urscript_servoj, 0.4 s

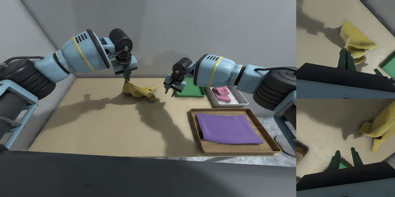R joints 110 22 -104 74 -89 67 -101, 598 -113 87, 9 11 -99, 45 88 14, 34. L joints 108 25 -81 81 -105 95 -97, 596 143 198, 15 8 -98, 47 -88 0, 2. Torso joints 438. Base. Head 3 52. Camera 172 4 563, 62 3 -78, 5 -100 0
servoj([1.9254, 0.3853, -1.8105, 1.2898, -1.5476, 1.1719, -1.7595]) # right
rq_move(177) # right
servoj([1.8896, 0.4292, -1.4112, 1.4183, -1.8385, 1.6604, -1.6890]) # left
rq_move(249) # left
set_torso([0.438])
set_base([0.000, 0.000, 0.0000])
set_head([0.0514, 0.9000])

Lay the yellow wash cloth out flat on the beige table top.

servoj([1.8538, 0.3849, -1.7354, 1.1934, -1.4243, 1.1498, -1.6813]) # right
rq_move(248) # left
